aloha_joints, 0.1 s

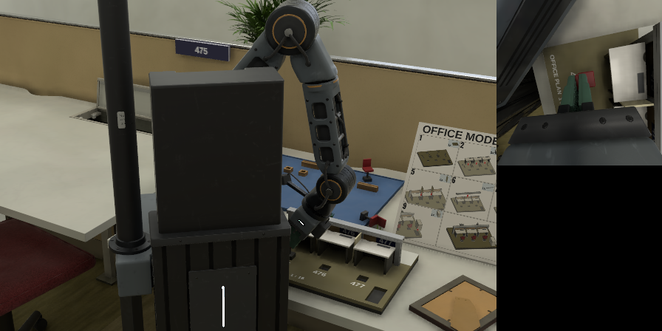R joints 112 29 139 14 43 6, 17 -189 76, 34 41 -85, 76 -65 -1, 4. Torso joints 489. Base. Camera -1267 136 812, 91 -16 -39, -17 -99 0
[1.950, 0.514, 2.432, 0.241, 0.746, 0.107, 0.04, 0.489, 0.000, 0.000, 0.000]

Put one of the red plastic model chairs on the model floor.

[1.950, 0.533, 2.427, 0.245, 0.732, 0.102, 0.00, 0.489, 0.000, 0.000, 0.000]
